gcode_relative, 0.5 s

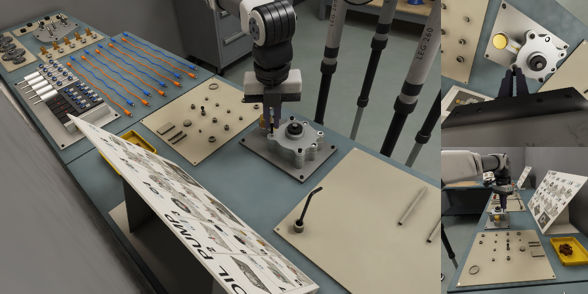R 616 130 93, 0 0 -100, -79 61 0, 8. Base. Camera 923 521 527, -28 -65 -71, -85 51 -13

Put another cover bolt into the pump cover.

G91 G1 X2.0 Y1.4 Z-5.0 A0.0 B0.0 C0.0 S5.8
